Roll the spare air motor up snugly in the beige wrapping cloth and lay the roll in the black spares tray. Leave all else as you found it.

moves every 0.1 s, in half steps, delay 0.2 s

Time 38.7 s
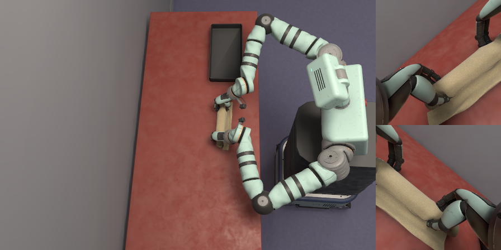C567 R504927449498598483400500510021t512517605i517555606m504546607e555864522 L500927413502598518600500490020t511482605i518443606m503456607e542885330

Rt503527492i500484494m500490494 L504496501t503473492i499516495m501509495
Rt504536487i499479491m501488492 Lt505465486i499521492m501512492
Rt504534487 Li499521492
Ri501481492 L504494501500502500500
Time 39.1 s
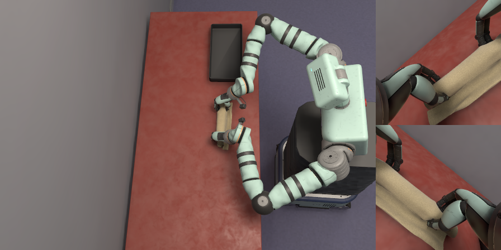C567 R504927449498598483400500510012t512522604i516551604m502543605e555864522 L500927413502598518600500491011t512476604i518445605m503461605e542885330

R502486498m502493496 L504488503500502502500
R502468498501500506500 L504470503501500506500t503472488m500506497
R504450499502500511500i503483493m502492496 L504450503502500511500i499523491
R504436501501500514500t503524489 L503436505501502514500m500507496
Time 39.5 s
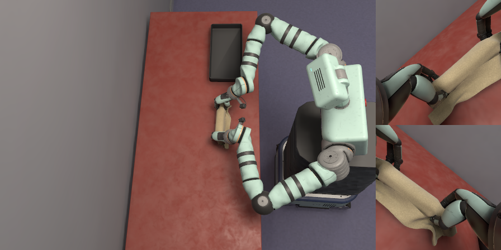C567 R503924449496598483400498510002t513529602i514548603m504539603e556862522 L500925413500598518600502491006t513473603i518444606m504464603e542884330

R497428506501500516500i502482493 L500428510501500516500t503472487m500508496
R489426514500498520500t503524489m502492496 L496426522500498520500i498522491
R481430527502494523500t502525489i499481492 L490428535502498523500e484472532
R471436539502492525500 L481434549504496525500t502472487i497522491e479478547
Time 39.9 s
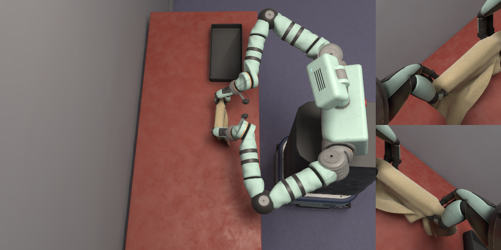C567 R502912451486598484401488510001t514529602i518548604m503537603e558858524 L499913414490598518599512492004t514472604i519446605m504465603e542879330

R468446543502492525500m501493497 L480442557504496525500
R473460538502492521500t502527488 L482456554502496523500t501471487
R481472525501492514500 L489468541501498516500
R491482506i497482492 L496480522
